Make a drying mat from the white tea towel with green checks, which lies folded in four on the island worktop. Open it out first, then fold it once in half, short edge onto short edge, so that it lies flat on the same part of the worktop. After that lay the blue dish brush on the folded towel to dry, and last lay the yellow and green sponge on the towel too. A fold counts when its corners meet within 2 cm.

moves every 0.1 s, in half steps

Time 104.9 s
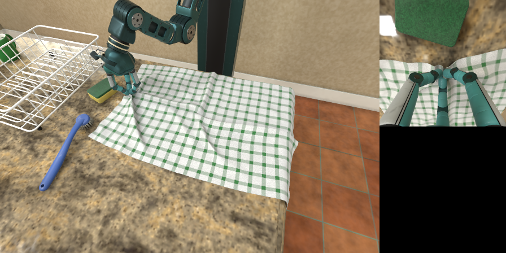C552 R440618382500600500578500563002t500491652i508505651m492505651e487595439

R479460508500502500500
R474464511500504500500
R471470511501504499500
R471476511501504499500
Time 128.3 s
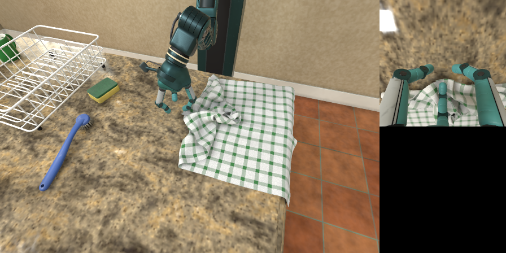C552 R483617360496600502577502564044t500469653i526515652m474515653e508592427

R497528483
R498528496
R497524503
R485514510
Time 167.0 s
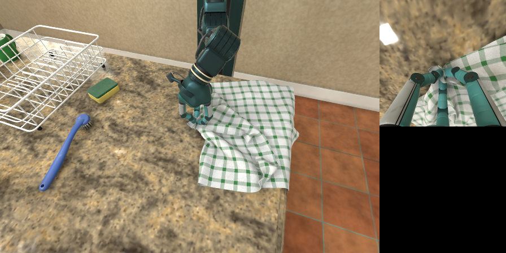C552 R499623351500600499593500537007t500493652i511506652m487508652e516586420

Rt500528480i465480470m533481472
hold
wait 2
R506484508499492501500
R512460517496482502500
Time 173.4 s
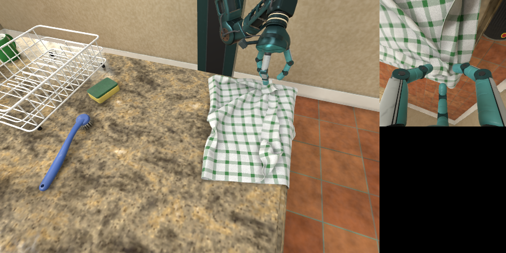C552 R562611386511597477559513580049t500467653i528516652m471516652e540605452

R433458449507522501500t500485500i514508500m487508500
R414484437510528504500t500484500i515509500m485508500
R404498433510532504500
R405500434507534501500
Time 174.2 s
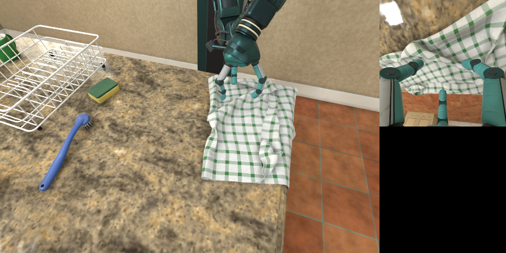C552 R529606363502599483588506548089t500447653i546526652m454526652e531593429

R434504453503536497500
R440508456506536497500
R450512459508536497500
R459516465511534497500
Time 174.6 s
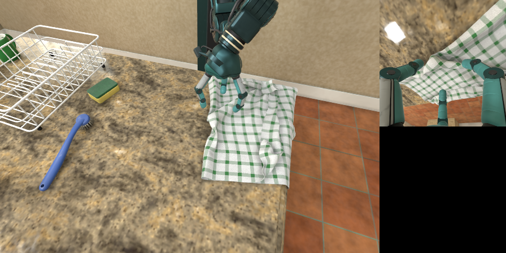C552 R516607354500599487597503524089t500447653i546526652m454526652e526586420

R465518467514534497500
R468518470515532498500
R472516474514528499500
R479514481510522501500
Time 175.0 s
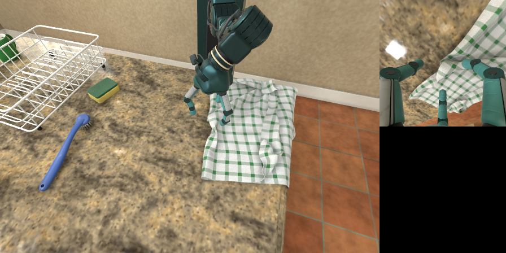C552 R509611348500600498600500502089t500447653i546526652m454526652e523575412

R488508489506512500500
hold
hold
hold
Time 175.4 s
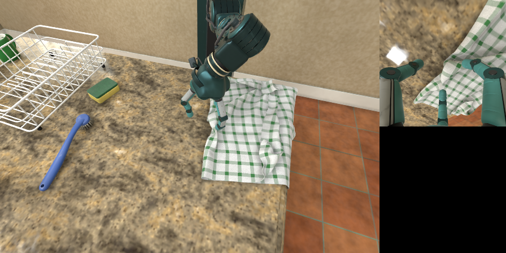C552 R508612346500600500600500496089t500447653i546526652m454526652e522571409

R512520508499496504500t500495500i504502500m496502500
R520538513500494506500t500497500i502501500m498501500
R520546513500494506500t500495500i504502500m496502500
R512536508
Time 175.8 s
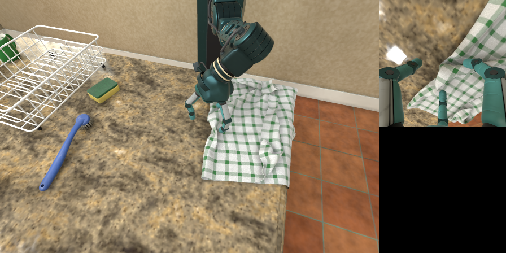C552 R511618348497600500600503499095t500444653i548528652m452528652e524576412

R504532504t500498500
R500526500t500498500i502501500m498501500
R497514500t500497500i503502500m497502500
Rt500498500
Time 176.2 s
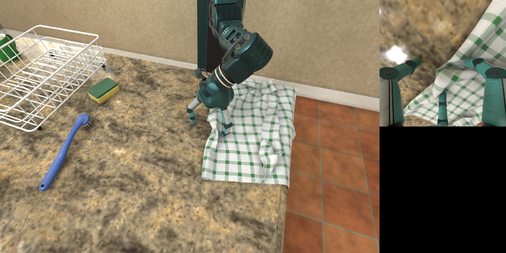C552 R511622349497600500600503500101t500440653i551529652m449529652e525577413

R497504500t500496500i505503500m495503500
R496504499t500499500i504502500m497502500
Rt500495500i508505500m493504500
R496504502t500499500i504502500m496502500
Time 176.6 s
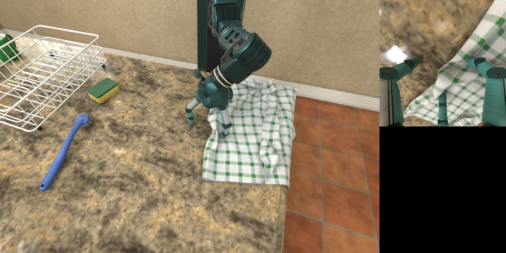C552 R511623349497600500600503500108t500438653i554531652m446531652e524577413

Rt500494500i509505500m492505500
R497504500t500499500i504502500m496502500
R497504500t500493500i509505500m492505500
R497504500t500498500i504503500m496503500
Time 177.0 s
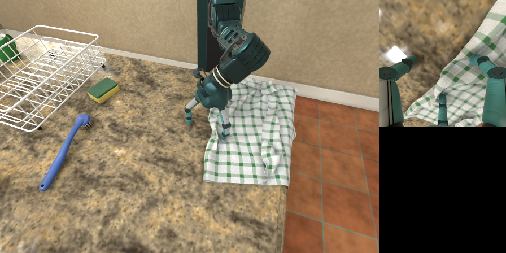C552 R510623349497600500600503499122t500433653i561535652m439535653e524577413

R496504502t500493500i508505499m492505499
Rt500497499i504503499m495503498
R497502500t500493500i507504499m493504499
R496502499t500497499i504502499
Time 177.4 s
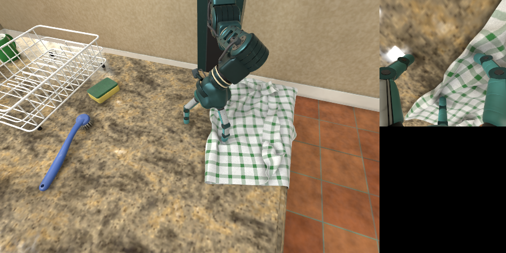C552 R509623349497600500600503500137t500427653i568539652m432539652e524578413

Rt500494500i506504499m494504499
R497500500t500497500i503502500m497502500
R496500502t500494500i505503500m496503500
Rt500497500m498501500
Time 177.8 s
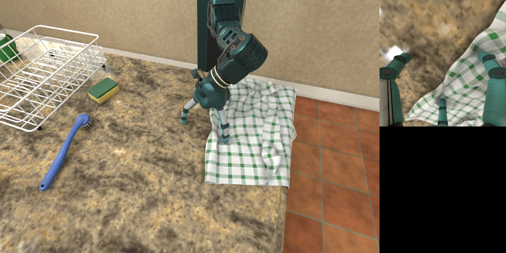C552 R509623349497600500600503500148t500420652i574542651m426543651e523578413

R497500500t500495500i504502500m497502500
R497500500
hold
Ri498499501m501500501
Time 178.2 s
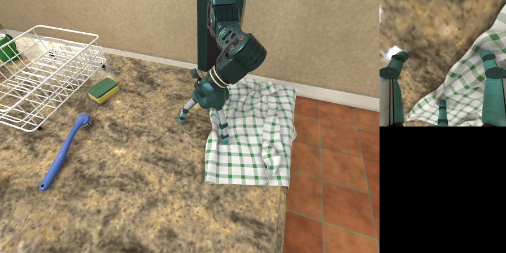C552 R508623349497600500600503500148t500415652i577545651m423544651e523578414

Ri497498501m503498501
Ri496498501m504498501
Ri496498501m504498501
R499502499i497498501m503498501
hold
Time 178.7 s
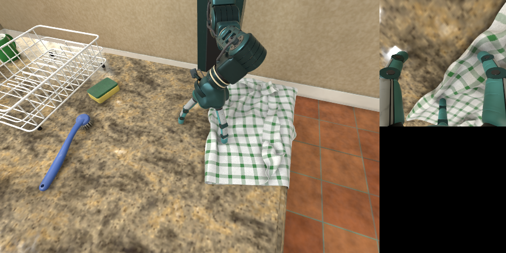C552 R508623349497600500600503500148t500415652i574542652m426543652e523578413

Ri498499501
hold
Rm502499501
R494504500501494501500
R486506501501486501500
R477506501499478501500
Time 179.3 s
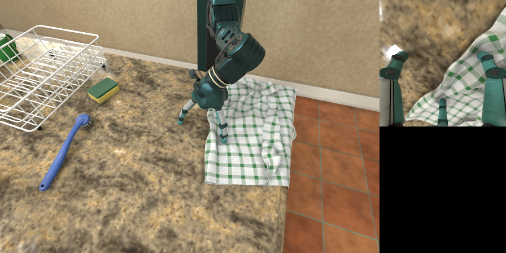C552 R508623349497600500600503502148t500416652i573542653m426543652e522578414

R473506500499472501500
R472506501501470501500m503498501
R472506501501470501500i497498501
R473504502499470501500
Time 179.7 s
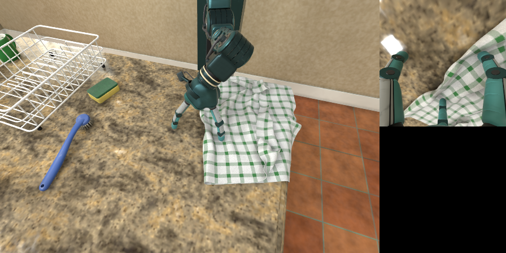C552 R502623349497600499597503523148t500416652i574542652m426543652e519582417

R477504504499470501500m503498502
R485504508500470503500
R490506510501468501500
R496506513500468500500i498499501
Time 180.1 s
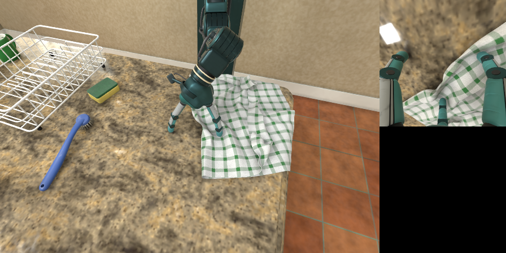C552 R499623350497600499590503543148t500416652i572542652m426542653e517587420

R498506514500468500500m503498501
R498506514500470503500
R496506516500470503500
R498506514500470500500
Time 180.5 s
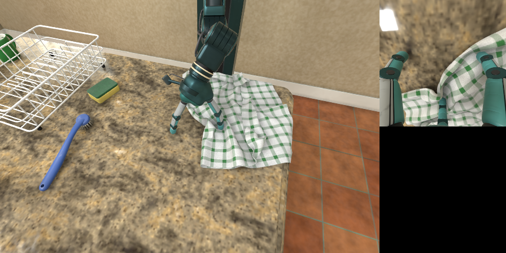C552 R498623352497600498580503560148t500416652i572541653m428542653e516591425

R496506513500472500500i500500501
R498506509499482501500
hold
Ri499500500m501499500
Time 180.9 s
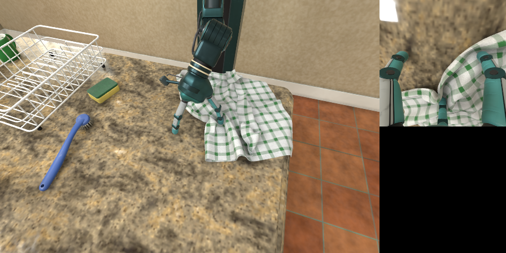C552 R498623354498600497572503570148t500416652i573542653m428541653e515593427

R500508500500498500500
hold
Rm500500501
hold
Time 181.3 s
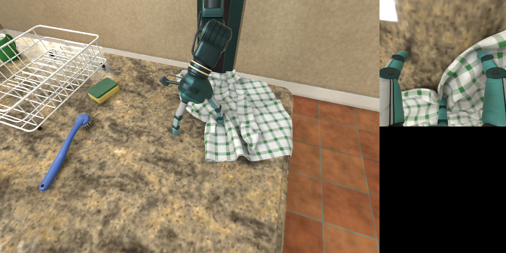C552 R498623354498600498571503570148t500416652i573542652m428542653e515593427

hold
hold
Rm500500499
R496506502500502503500
R487506505500510503500
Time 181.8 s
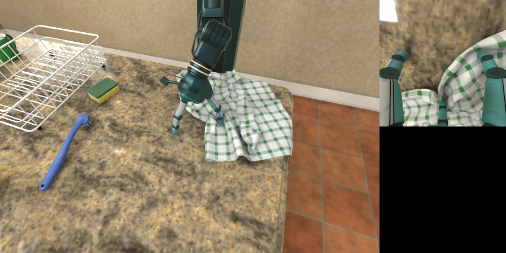C552 R498623354498600498572503569148t500416652i573542653m427542652e515593427

R479506505500520500500
R472506507500526500500
R469506507500528500500m501499501
R471504508499528501500
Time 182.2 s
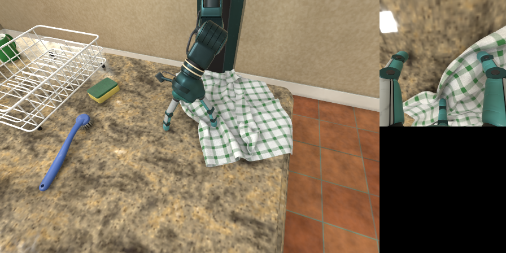C552 R492623355498600499583502555148t500416652i573542653m426543652e514592426

R471504508499528501500
R469504507499528501500m502499502
R469506507500528500500i500500499
R470506505499526501500i500500499m503498502
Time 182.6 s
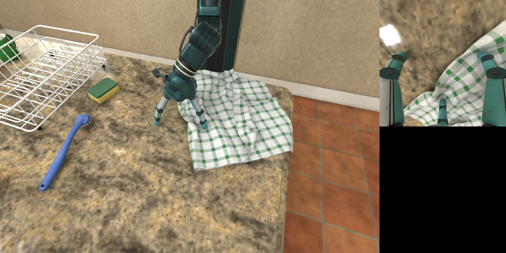C552 R487623357498600499592502538148t500415652i573542652m425543652e511591425

R472504507499526501500i500500501
R472504507500526503500i500500501
R476498505501522501500m505497501
R486482503501512501500i498499501
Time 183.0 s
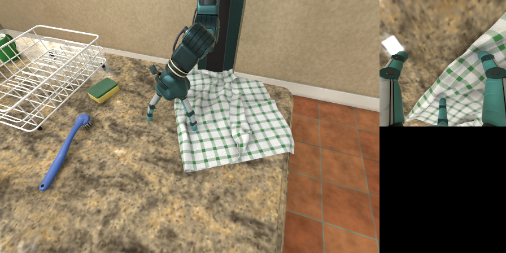C552 R482623358497600499597503524148t500415652i574543652m426543653e509589423

R500462503t500501500i497498501
R521450506t500506502i493496503m505497502
R546452512500498500500t500503500i497498500m501499499
R571468517500494497500t500505502i493496502m506496502
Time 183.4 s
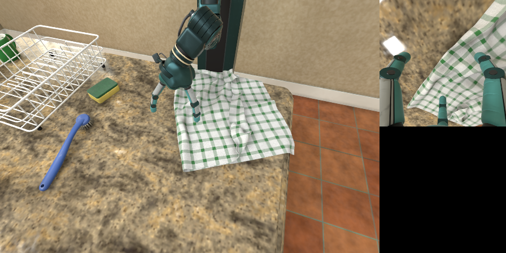C552 R487613360497600499597503523142t500419653i568540654m433539654e511588422

R586484522501492496500t500498499i503502498m497502498
R592494525503494497500t500503499i499500498m500500498
R584496521503494497500i500500498m500500498
R567496516t500504499i497499499m502499499
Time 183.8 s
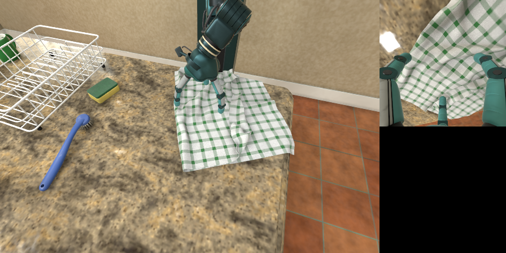C552 R505612364499600500596501528138t500422653i567539653m434538652e520590424

R546496512503496497500t500505501i495497502m506497502
R523498508t500499500i499500500m501500500
Rt500502501i496498501m504498501
Rt500506501i491495501m509495501
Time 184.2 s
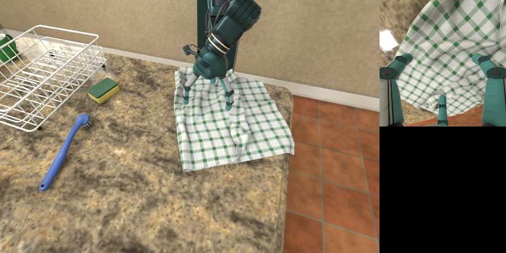C552 R510611365500600500596500529131t500425653i564537653m437536653e522591425

Rt500500499i501501499m498501499
Rt500498499
hold
R503504500500502500500t500497500i505503500m495503500
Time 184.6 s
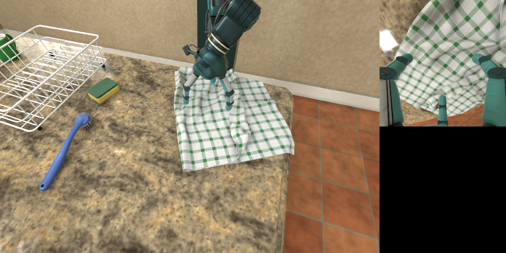C552 R509611365500600501596500529134t500424652i565537653m435538652e522591425

R514518499500506500500t500495500i505503500m495503500
R523530499500508500500t500499500i501501500m499501500
R528538499500508500500t500495500i504502500m496503500
R525536499499508501500t500495500i504502500m496502500
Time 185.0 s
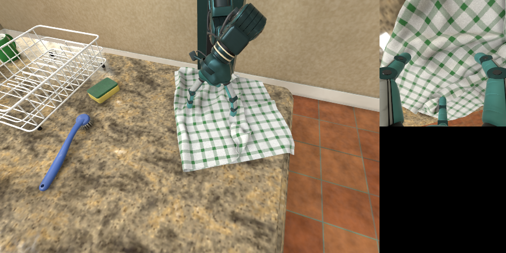C552 R513616365500600501597500524142t500421653i568540653m431540652e524592426

R514532499
R506526500499502499500
R500524500
R497518500500498500500
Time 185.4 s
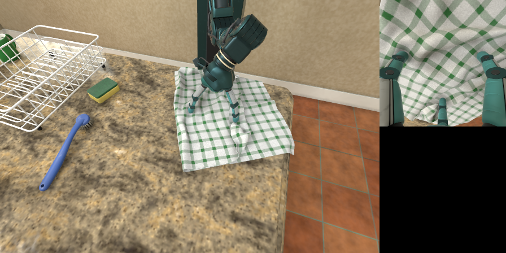C552 R515623365500600500598500522148t500416652i573542653m427542652e525593428

R490510499500488500500
R486506498500480500500
R481506496500474500500
R479506497501472501500
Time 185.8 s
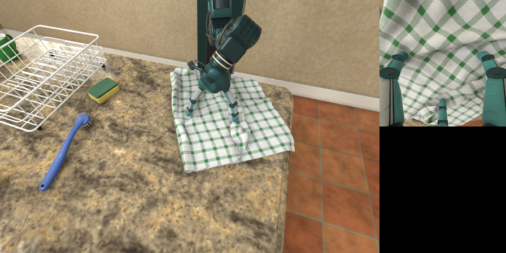C552 R513623364500600500594500533148t500416652i574543652m426543652e524595429

R477506498501472501500
R477506498500472500500
R477504498500472500500m503498502
R477504498501472501500i498499501
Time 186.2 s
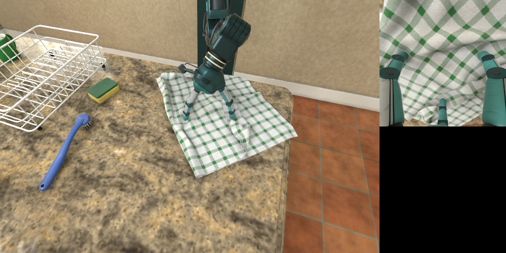C552 R508623364500600500585500552148t500416652i574543652m426543652e521596431

R480506498501472501500m503498502
R484506499500472500500t500501500i498499501m504498502
R490506505500472500500m505497502
R496506510501470501500m505497502
